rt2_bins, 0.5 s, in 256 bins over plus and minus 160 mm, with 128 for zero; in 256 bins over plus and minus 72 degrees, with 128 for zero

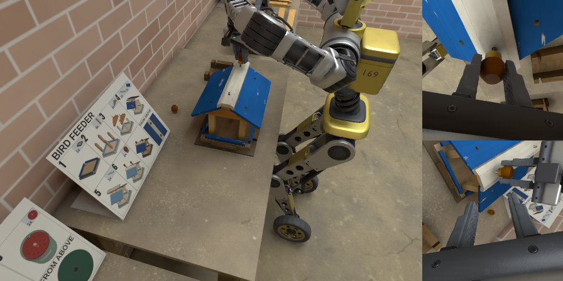R 368 -55 364, 0 70 -71, 0 71 70, 40. L 376 85 267, -10 -22 -97, 91 -42 0, 29. Base. Camera 135 1004 794, 26 -64 -72, -93 -37 0

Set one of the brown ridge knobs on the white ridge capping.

0 128 128 128 128 128 128 163 129 129 121 128 128 128 255 128 128 128
